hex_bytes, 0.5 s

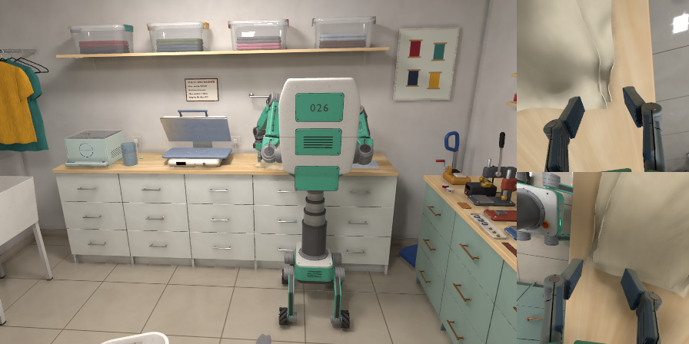R 368 764 2553, 0 100 1, 13 -1 99, 50. L -5 763 2617, 0 100 1, -13 1 -99, 50. Base. Camera 827, -1 31 95, 100 2 0

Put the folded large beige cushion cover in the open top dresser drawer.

8B0759A387CB7FA8D3A40775807A388477F08CDA33800800800
